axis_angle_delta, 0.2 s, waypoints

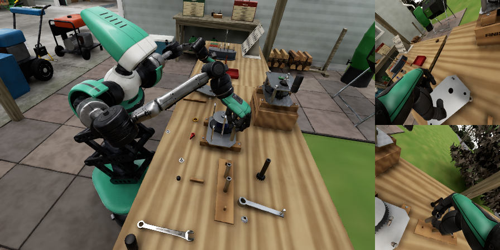R 657 -124 1030, 0 0 -100, 100 0 0, 6, tips 15 36 124, 24 57 126, 6 58 125, -10 43 56, -22 42 51. L 432 382 969, 0 0 -100, -49 -87 0, 25, tips 17 -19 106, 16 -75 107, 6 -44 75, -10 -40 66, -22 -39 60. Base. Camera 662 -687 1447, -24 74 -62, 93 35 5

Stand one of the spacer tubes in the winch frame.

right position: -0.1 2.4 2.4; rotation: 0.00 0.01 1.00 1.5; gripper: 0.0; thumb: 0.1 1.4 -0.5; index: -0.2 -0.9 -0.3; middle: 0.0 -0.7 -0.3; ring: 0.0 0.0 0.0; little: 0.0 0.0 0.0
left position: 0.0 0.0 0.0; gripper: 2.5; thumb: 0.0 0.0 0.0; index: 0.0 -0.1 0.0; middle: 0.0 0.1 0.0; ring: 0.0 0.0 0.0; little: 0.0 0.0 0.0
base: 0.0 0.0 0.0
